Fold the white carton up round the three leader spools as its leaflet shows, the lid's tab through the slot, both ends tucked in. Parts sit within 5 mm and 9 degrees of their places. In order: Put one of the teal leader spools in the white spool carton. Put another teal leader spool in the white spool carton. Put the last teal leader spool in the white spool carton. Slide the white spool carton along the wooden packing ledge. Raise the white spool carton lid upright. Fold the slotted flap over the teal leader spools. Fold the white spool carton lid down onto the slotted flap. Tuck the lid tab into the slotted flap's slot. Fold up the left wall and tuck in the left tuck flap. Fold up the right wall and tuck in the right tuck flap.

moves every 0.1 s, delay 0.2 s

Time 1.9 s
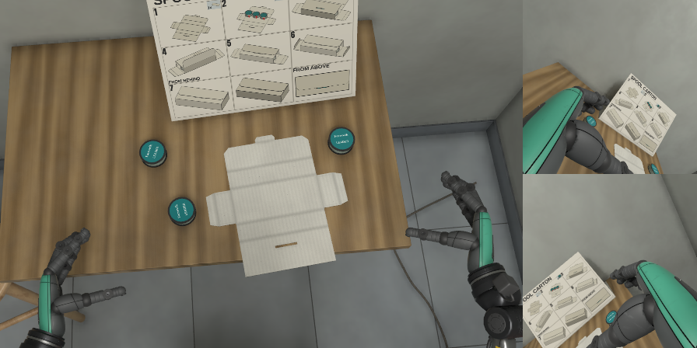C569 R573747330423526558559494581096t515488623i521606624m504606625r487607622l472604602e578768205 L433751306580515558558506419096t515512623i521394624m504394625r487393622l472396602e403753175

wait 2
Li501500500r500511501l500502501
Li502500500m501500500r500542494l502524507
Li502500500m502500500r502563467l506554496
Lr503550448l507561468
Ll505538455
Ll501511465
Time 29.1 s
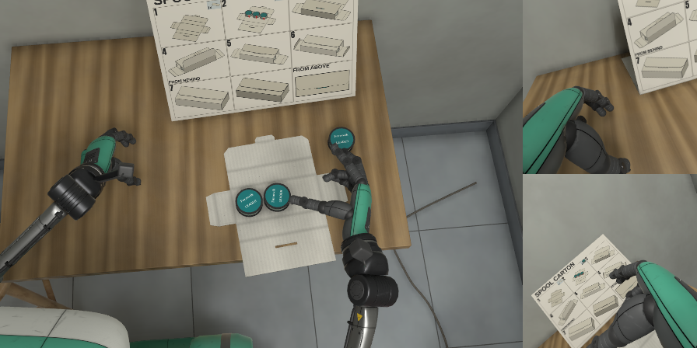C569 R525748344427526564565494576096t515488623i523605624m506606625r489543590l477547595e521768218 L435790367539591515525505403073t515497624i524409626m506409625r490459566l479461560e361766279

Rl500501493
Rr500501496l501501497
R499499501500500501500
R498496502501500504500r500500498
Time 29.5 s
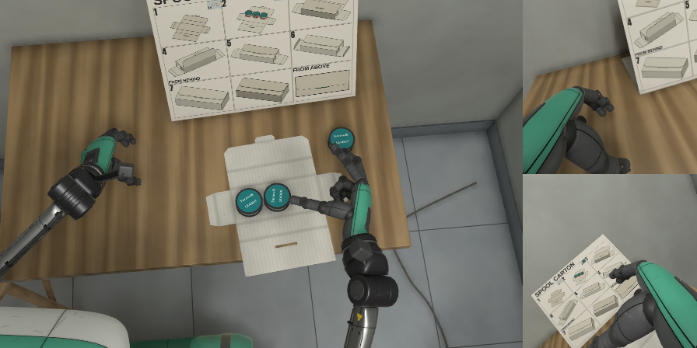C569 R525748344427526564565494576096t515488623i523606624m506606625r490540569l478539561e521768218 L435790367539591515525505403073t515497624i524409626m506409625r490459566l479461560e361766279

R496493505502500508500r500500499e501501503
R494491507502500512500e503501505
R493488509502499516500e504502507
R492484510503499520500e503503510
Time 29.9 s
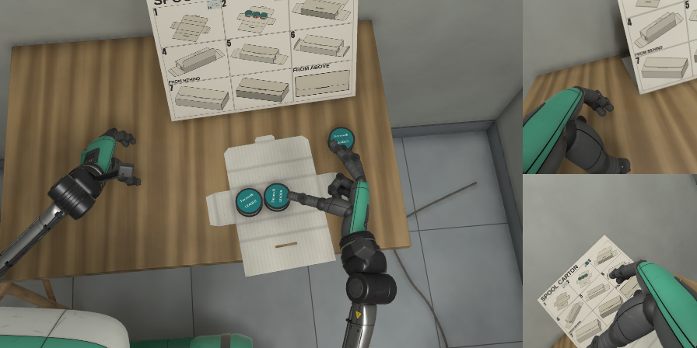C569 R523745346425516564565500576096t515488623i523606624m506606625r490540567l479539559e521768220 L435790367539591515525505403073t515497624i524409626m506409625r490459566l479461560e361766279

R491482512503498524500e503503511
R492480513503498527500e504503513
R492478514502497531500e505503514
R492477515501496535500e505503516
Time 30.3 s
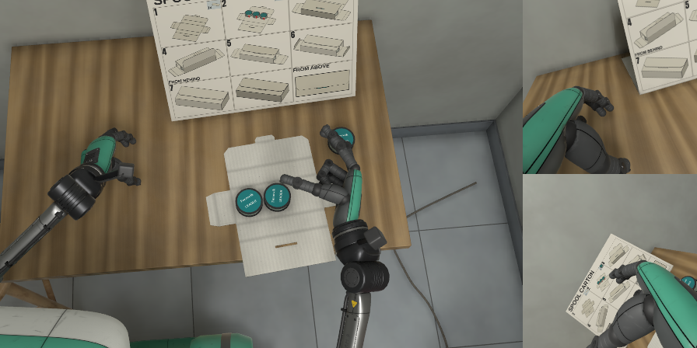C569 R520736351423487562560517578096t515488623i523606624m506606625r490540567l479539559e523770224 L435790367539591515525505403073t515497624i524409626m506409625r490459566l479461560e361766279

R494477517500494538500e505502518
R495477518500493540500e506502519
R497479519498492543500e506502520
R498482520497491546500e506502520
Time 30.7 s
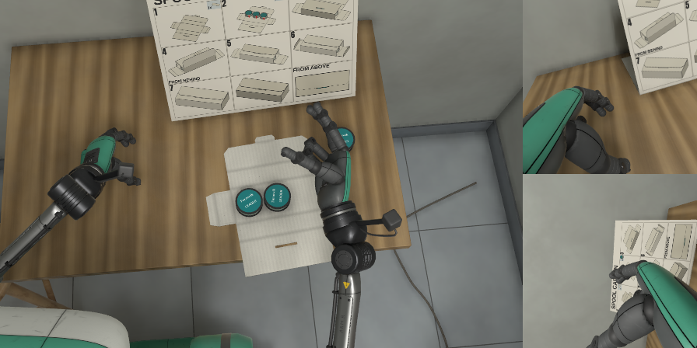C569 R518725358437445555535543583096t515488623i523606624m506606625r490540567l479539559e526771232 L435790367539591515525505403073t515497624i524409626m506409625r490459566l479461560e361766279

R499485521495489548500e507500521
R500490523494488550500e508499522
R501494525492487551500e509498523
R501500527490486552500
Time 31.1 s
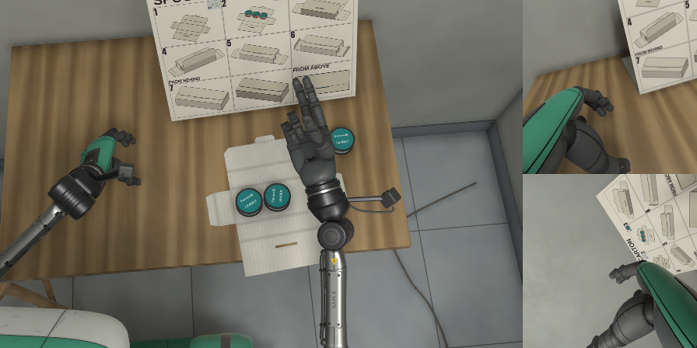C569 R519717367480417551485555583096t515488623i523606624m506606625r490540567l479539559e528771242 L435790367539591515525505403073t515497624i524409626m506409625r490459566l479461560e361766279

R499506528489485553500
R497512529488485554500
R495518530487486554500e508493524
R493523530486487554500e509491524
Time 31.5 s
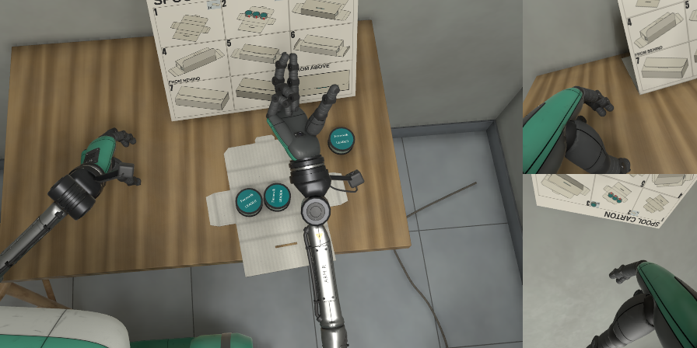C569 R521720380531429563432530567096t515488623i523606624m506606625r490540567l479539559e532770252 L435790367539591515525505403073t515497624i524409626m506409625r490459566l479461560e361766279

R491527528485488554500e511489524
R490531526484490554500e511488523
R489534523483493553500e511486522
R489536520483496552500e511485521
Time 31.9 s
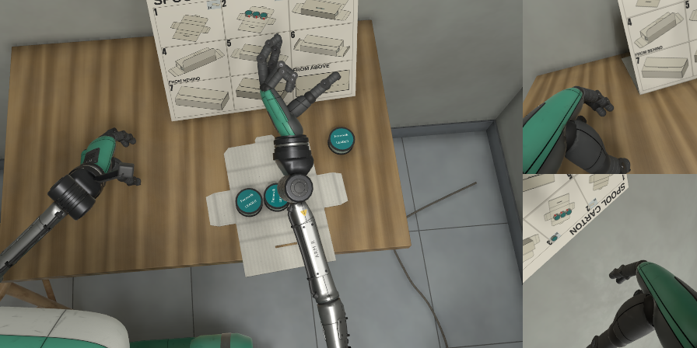C569 R519734393557482580418478553096t515488623i523606624m506606625r490540567l479539559e535766262 L435790367539591515525505403073t515497624i524409626m506409625r490459566l479461560e361766279

R491537517484499550500e511485520
R493538513484503549500e510485519
R495537510484506547500e510484518
R498536506485510545500e509483516
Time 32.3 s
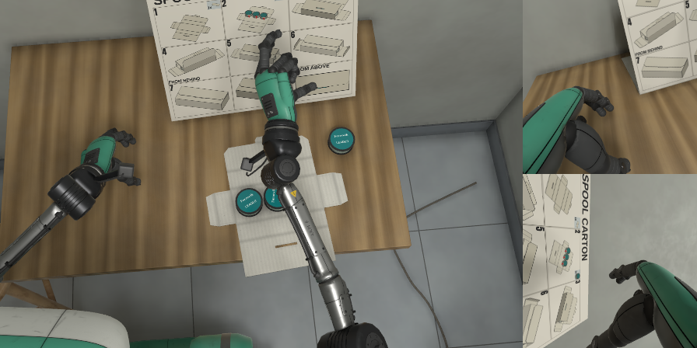C569 R515752400547541578451438562096t515488623i523606624m506606625r490540567l479539559e539760271 L435790367539591515525505403073t515497624i524409626m506409625r490459566l479461560e361766279

R503535503486514542500e509483515
R507533500487517540500e509483513
R511531498488519537500e508484512
R515527497490522533500e507484511
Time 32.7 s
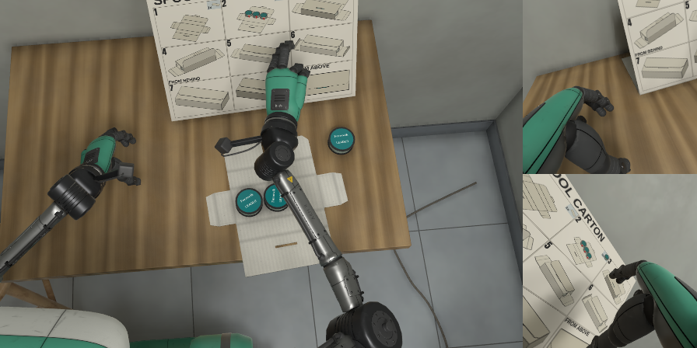C569 R515769401522577560507437577096t515488623i523606624m506606625r490540567l479539559e543753277 L435790367539591515525505403073t515497624i524409626m506409625r490459566l479461560e361766279

R518525494491524530500e507485510
R521523492493525527500e507485509
R523521491494526524500e506486507
R525517490495526520500e505487507
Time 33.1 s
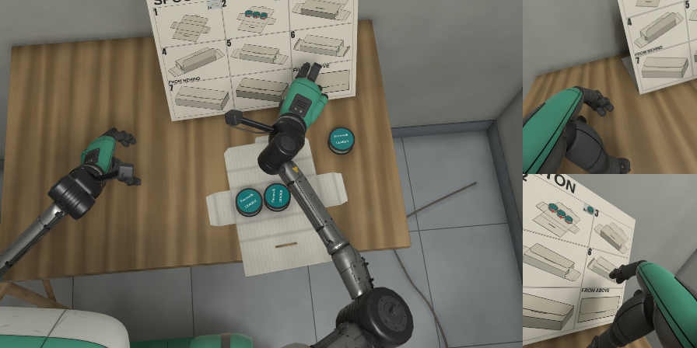C569 R522781398502588547558461572096t515488623i523606624m506606625r490540567l479539559e546747281 L435790367539591515525505403073t515497624i524409626m506409625r490459566l479461560e361766279

R525515489496526517500e505488506
R525513488497525515500e505488505
R524510488498524512500e504489504
R523508488499522510500e504490503
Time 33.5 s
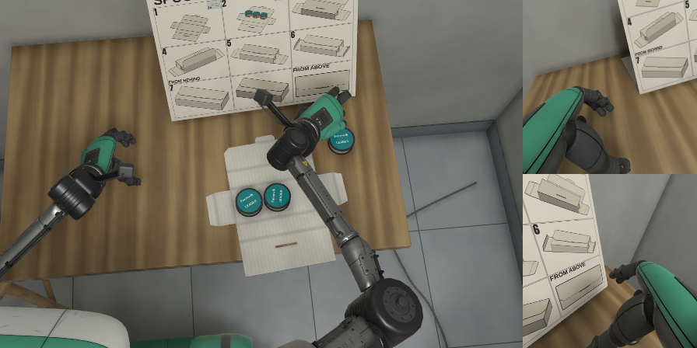C569 R532788393495590544588484544096t515488623i523606624m506606625r490540567l479539559e549742283 L435790367539591515525505403073t515497624i524409626m506409625r490459566l479461560e361766279

R520507488499520508500e503492503
R519506489499518506500e502493502
R516504491500515505500e502494502
R513503492500512504500e502495501
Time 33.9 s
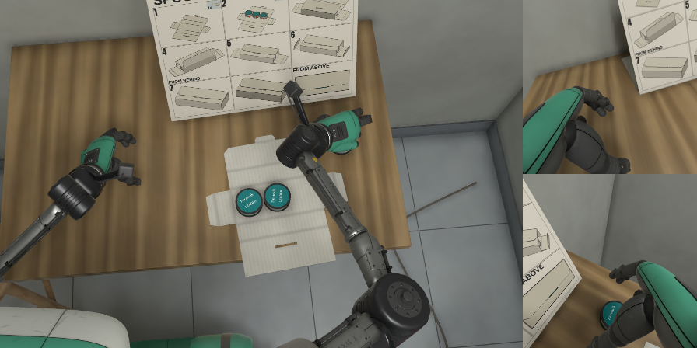C569 R541791388497589545599496516096t515488623i523606624m506606625r490540567l479539559e550738284 L435790367539591515525505403073t515497624i524409626m506409625r490459566l479461560e361766279

R510502494499509502500e501497501
R507500496500506501500e500498501
R503501497500503501500e500499501
hold
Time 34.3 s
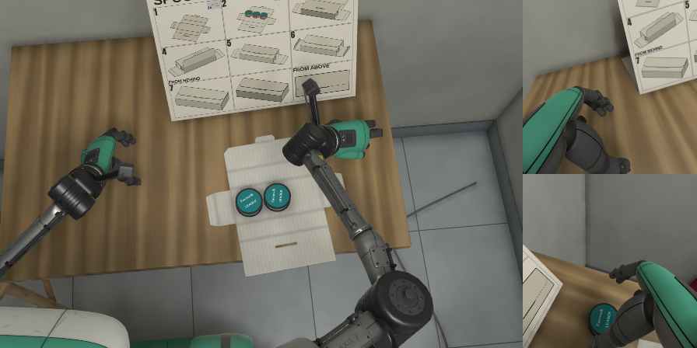C569 R546792385500589546600500501096t515488623i523606624m506606625r490540567l479539559e551736284 L435790367539591515525505403073t515497624i524409626m506409625r490459566l479461560e361766279

hold
R500499500
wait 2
R499505501t500501500i500497501m500499500
R499511501t500506501i500493501m500493500
R498517501500501499500t500512501i500493501m500488500
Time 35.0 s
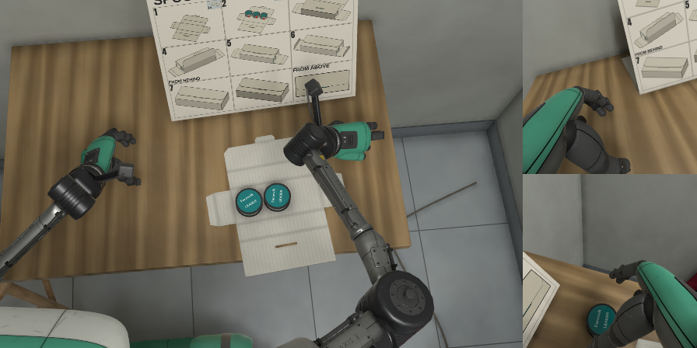C569 R546792385500589545600500500096t515488623i523606624m506606625r490540567l479539559e551736284 L435790367539591515525505403073t515497624i524409626m506409625r490459566l479461560e361766279

R498520501t500510501i501493500m500488500
R499521501500500500500t500504500i501495500m500495500
R499519501t500503500i500496500m500495500
R500514500t500504500i500495500
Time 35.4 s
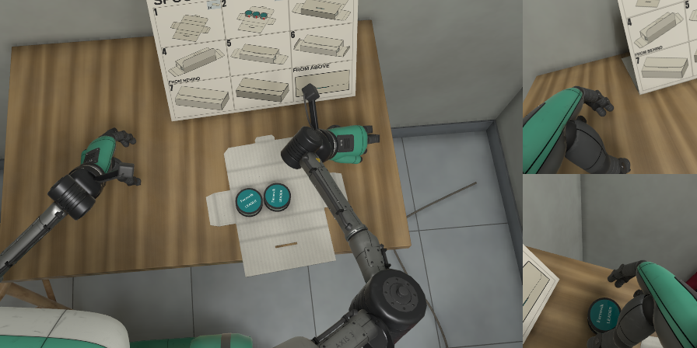C569 R546799386501589545600499500083t515498624i523597626m506595625r490540567l479539559e548739286 L435790367539591515525505403073t515497624i524409626m506409625r490459566l479461560e361766279

R500510499i500498500m500498500r500500499
Rt500509501i500496501m500496500r500500497l500500498
R500502500t500502500i500499500m500499500r500500499l500499500
Rt500505500i500497500m500497500l500499500
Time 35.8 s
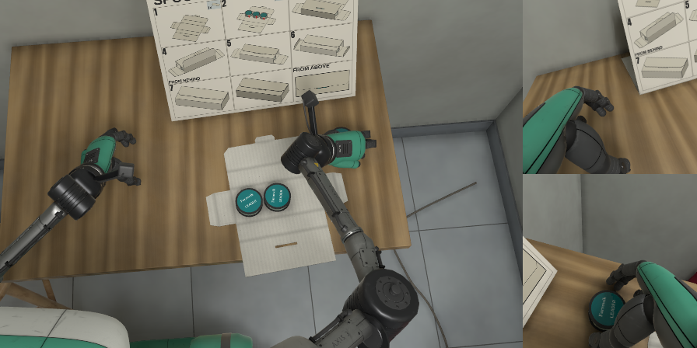C569 R546806386500589545600500500073t515503624i524591625m506591625r490540566l479539559e546742286 L435790367539591515525505403073t515497624i524409626m506409625r490459566l479461560e361766279

Rt500508500i500495500m500495500r500500497l500500498
Rt500513500i499493500m500493500r500500497l501500497
Rt501513499i499492500m500492499r500500497
Rt501511498i500492499m500492499r500500497l501501498
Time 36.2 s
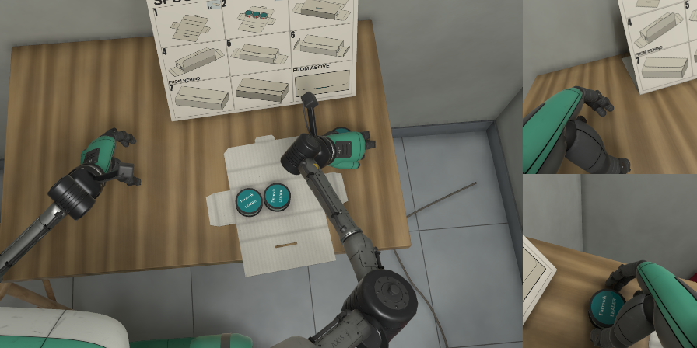C569 R546806386500589545600500500060t515511625i524587626m506586625r490540563l479539557e546742286 L435790367539591515525505403073t515497624i524409626m506409625r490459566l479461560e361766279

Rt500511498i500492499m500490499l500500498
Rt500512498i500492499m500489499r500500497l500500498
Rr500500497l500500498
Rt500514498l500501498
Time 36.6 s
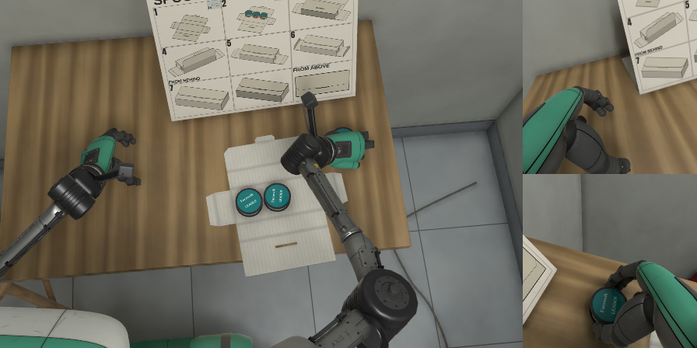C569 R546806386500589545600500500052t515515624i524581625m506583625r490540560l479539554e546742286 L435790367539591515525505403073t515497624i524409626m506409625r490459566l479461560e361766279

Rr499501498
hold
Rr500501499l500501499
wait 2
R500494500r500501499l500501499
R499487500
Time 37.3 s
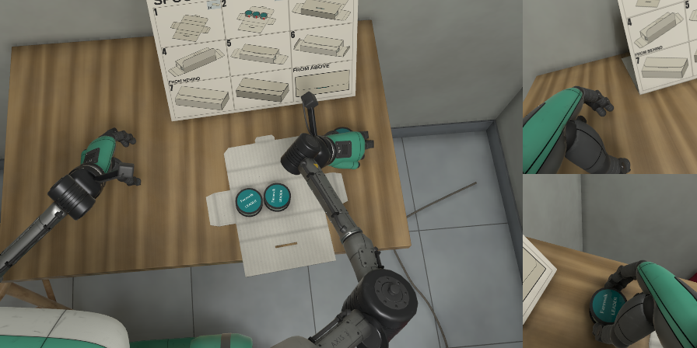C569 R546806386500589545600500500051t515515624i524580625m506582625r490541557l478541552e546742286 L435790367539591515525505403073t515497624i524409626m506409625r490459566l479461560e361766279

R498479498500498500500
R497476495500495500500t501514498r499501499
R495480490500489500500
R492487486500484500500e521481482
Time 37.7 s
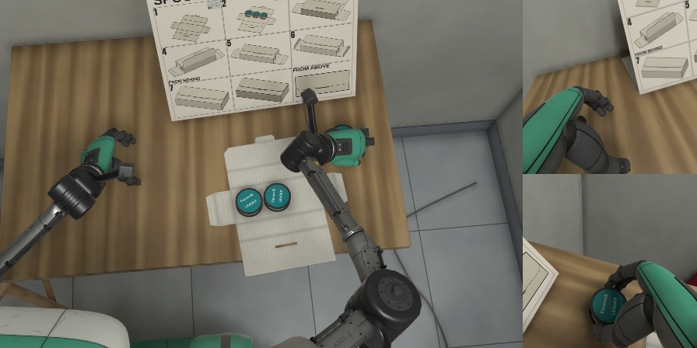C569 R545800385499589545600500502051t515515624i524580625m506582625r490542556l478542551e549739284 L435790367539591515525505403073t515497624i524409626m506409625r490459566l479461560e361766279

R491491484500482500500
R491493483500482500500
R491495483499482501500
R491496484500482501500
